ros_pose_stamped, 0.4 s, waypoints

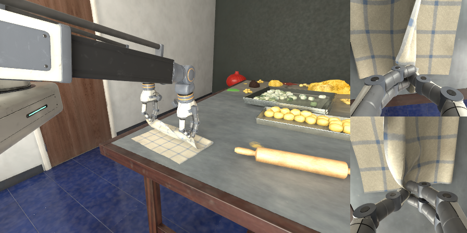R 562 335 88, 13 12 -98, 81 56 18, 0, tips 0 -8 145, 12 4 146, -12 4 147. L 411 551 90, 0 0 -100, -82 -58 0, 0, tips 0 7 145, 12 3 145, -12 -5 147. Camera 408 -323 404, 13 93 -34, 99 -15 -3
right_pose: {position: {x: 0.5620, y: 0.3352, z: 0.0885}, orientation: {x: 0.459, y: 0.884, z: 0.085, w: 0.029}}
right_gripper: {position: 0.0000}
right_thumb: {thumb_x: 0.0000, thumb_y: -0.0083, thumb_z: 0.1449}
right_index: {index_x: 0.0115, index_y: 0.0040, index_z: 0.1465}
right_middle: {middle_x: -0.0115, middle_y: 0.0040, middle_z: 0.1468}
left_pose: {position: {x: 0.4114, y: 0.5509, z: 0.0897}, orientation: {x: -0.888, y: 0.461, z: -0.001, w: 0.000}}
left_gripper: {position: 0.0000}
left_thumb: {thumb_x: 0.0000, thumb_y: 0.0068, thumb_z: 0.1445}
left_index: {index_x: 0.0115, index_y: 0.0029, index_z: 0.1447}
left_middle: {middle_x: -0.0115, middle_y: -0.0050, middle_z: 0.1466}

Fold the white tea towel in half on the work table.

right_pose: {position: {x: 0.5228, y: 0.3116, z: 0.0671}, orientation: {x: 0.446, y: 0.894, z: 0.024, w: 0.007}}
right_thumb: {thumb_x: 0.0000, thumb_y: 0.0014, thumb_z: 0.1406}
right_index: {index_x: 0.0115, index_y: -0.0023, index_z: 0.1435}
right_middle: {middle_x: -0.0115, middle_y: -0.0034, middle_z: 0.1436}
left_pose: {position: {x: 0.3638, y: 0.5234, z: 0.0684}, orientation: {x: -0.895, y: 0.446, z: -0.001, w: 0.000}}
left_thumb: {thumb_x: 0.0000, thumb_y: -0.0004, thumb_z: 0.1415}
left_index: {index_x: 0.0115, index_y: 0.0068, index_z: 0.1433}
left_middle: {middle_x: -0.0115, middle_y: 0.0029, middle_z: 0.1430}
